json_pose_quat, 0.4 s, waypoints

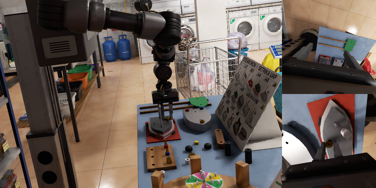R 403 32 59, 0 0 -100, -100 0 0, 24. L 361 401 329, -1 0 -100, 100 0 -1, 103. Base. Camera 329 -1345 582, -2 96 -28, 99 -2 -12
{"right": {"position": [0.403, 0.032, 0.059], "rotation": [0.001, 0.707, -0.708, 0.000], "gripper": 0.024}, "left": {"position": [0.361, 0.401, 0.329], "rotation": [0.003, -0.707, -0.708, 0.001], "gripper": 0.103}, "base": [0.000, 0.000, 0.000]}

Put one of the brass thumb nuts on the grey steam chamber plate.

{"right": {"position": [0.403, 0.032, 0.055], "rotation": [0.001, 0.706, -0.708, 0.001], "gripper": 0.014}, "left": {"position": [0.361, 0.401, 0.328]}}
